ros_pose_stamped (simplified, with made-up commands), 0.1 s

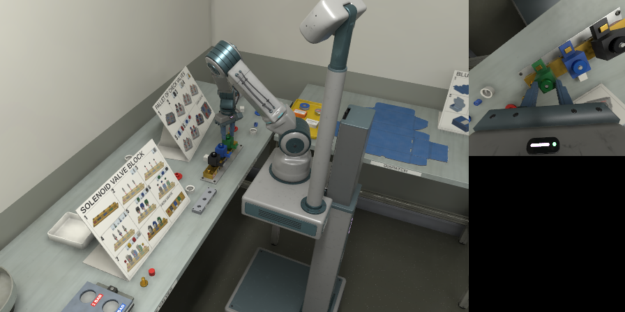R 410 -166 103, 0 0 -100, 43 90 0, 36. Base. Camera -262 1230 1148, 33 -73 -60, -91 -42 1
pose: {position: {x: 0.4098, y: -0.1664, z: 0.1030}, orientation: {x: -0.218, y: -0.976, z: 0.002, w: 0.001}}
gripper: {position: 0.0355}
base: {forward: 0.0000, left: 0.0000, turn_left: 0.000}

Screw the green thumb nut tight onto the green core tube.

pose: {position: {x: 0.4094, y: -0.1668, z: 0.1030}, orientation: {x: -0.056, y: -0.998, z: 0.002, w: 0.001}}
